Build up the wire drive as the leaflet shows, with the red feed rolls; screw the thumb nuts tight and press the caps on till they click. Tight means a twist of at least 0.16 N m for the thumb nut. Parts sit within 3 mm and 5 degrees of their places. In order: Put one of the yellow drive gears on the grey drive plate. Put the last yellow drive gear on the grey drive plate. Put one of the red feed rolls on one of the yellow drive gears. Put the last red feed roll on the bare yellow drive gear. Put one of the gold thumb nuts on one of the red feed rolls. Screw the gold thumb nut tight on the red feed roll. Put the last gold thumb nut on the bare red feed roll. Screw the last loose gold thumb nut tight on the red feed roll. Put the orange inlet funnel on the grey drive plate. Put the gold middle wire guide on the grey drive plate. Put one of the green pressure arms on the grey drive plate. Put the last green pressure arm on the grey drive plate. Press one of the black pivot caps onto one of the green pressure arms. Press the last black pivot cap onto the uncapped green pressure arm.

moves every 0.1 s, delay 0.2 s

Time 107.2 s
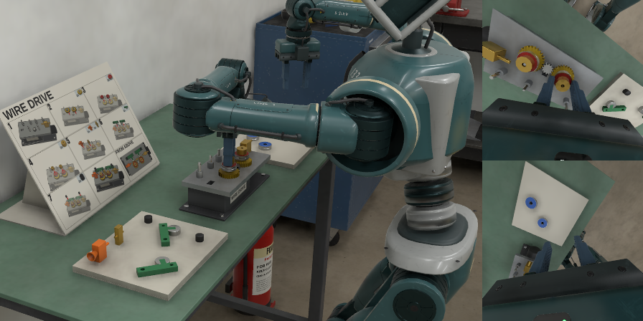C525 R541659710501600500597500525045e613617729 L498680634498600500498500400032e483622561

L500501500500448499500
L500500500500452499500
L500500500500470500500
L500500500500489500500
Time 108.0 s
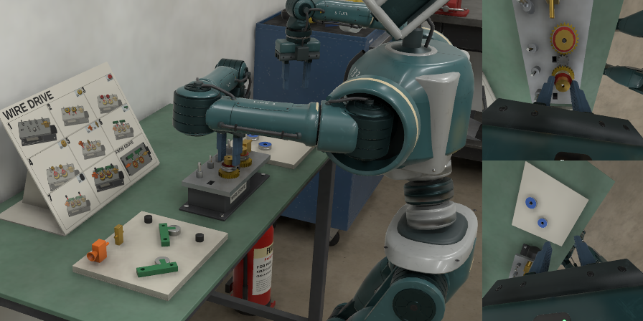C525 R541659710501600500597500525045e613616729 L498680635499600499581500441032e483621561

hold
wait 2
L500500500500523500500
L500500500500545500500
L500500500500553500500
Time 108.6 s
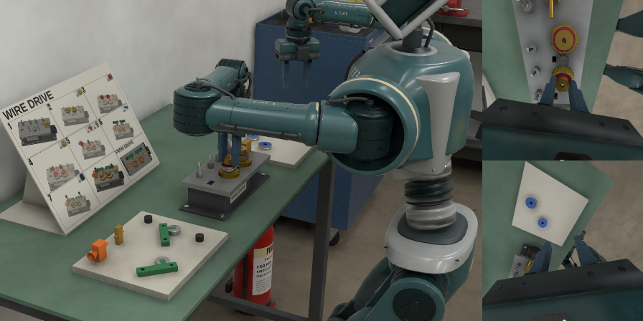C525 R541659710501600500597500525045e613616729 L498680635499600499581500441025e483621561

L500500500500553501500e500496499
L500500500500553501500
L500500500499554501500
L500500500500554500500
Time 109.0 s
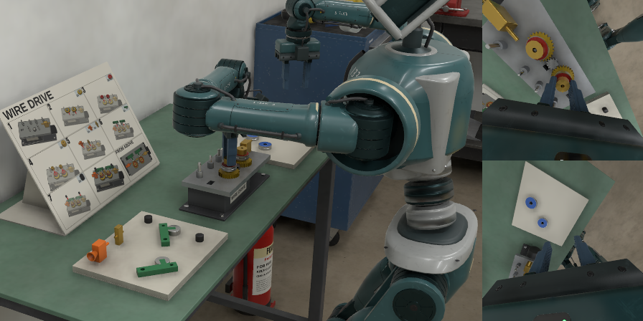C525 R541660710501600500597499525045e613616729 L498680634499600500521500402025e483621561

L500499500500553500500
L500500500500553501500
L500500500500554501500
L500500500499554501500
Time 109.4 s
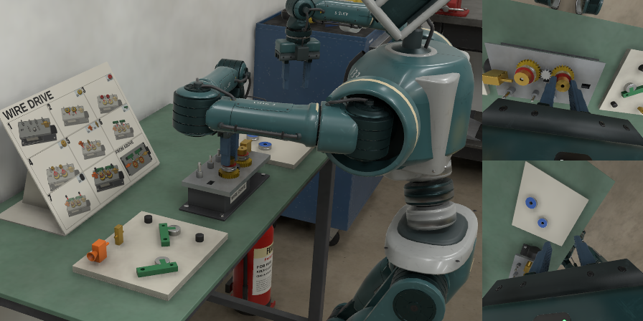C525 R541659710501600500597500525045e613617729 L498680634498600501444500417025e483621561

L500500500499553501500
L500499500499553501500
L500499500500554501500
L500499500500554501500
